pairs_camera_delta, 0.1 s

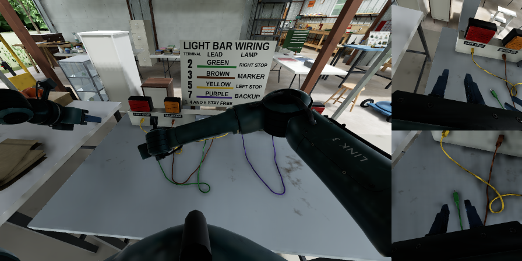R -165 78 541, -33 23 92, 86 -33 39, 34. L -388 -42 496, 10 4 99, 99 9 -11, 34. Base. Head 0 40. Camera 472, 0 -77 -64

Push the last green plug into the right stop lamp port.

R: position x=+0 y=+0 z=+2 rotation rx=+0.1 ry=+0.0 rz=+0.0 | L: position x=+0 y=+0 z=+0 | base forward=+0 left=+0 turn_left=+0.0
